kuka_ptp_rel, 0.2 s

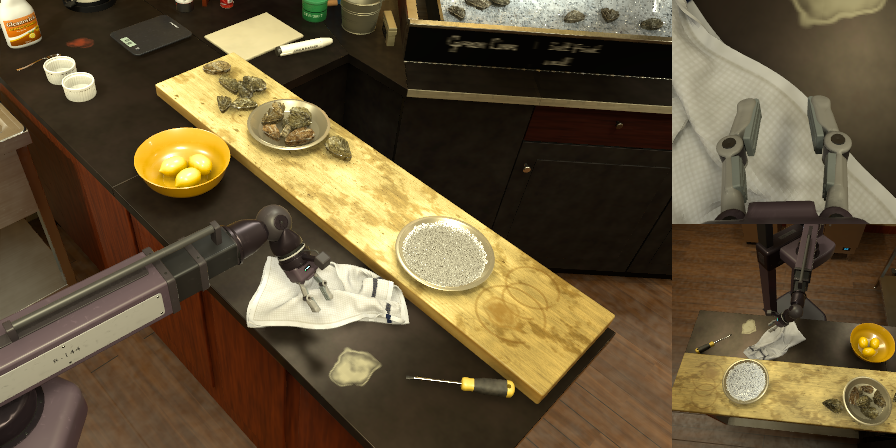R joints 50 46 54 -42 -82 -99, 346 -547 26, -41 -54 -74, -80 60 0, 30. Torso joints 670. Camera -454 -525 1093, 69 -3 -72, 2 -100 6

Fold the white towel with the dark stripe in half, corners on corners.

PTP_REL {A1 2.36, A2 6.9, A3 6.8, A4 1.13, A5 5.86, A6 -6.82}
GRIP(33.0)
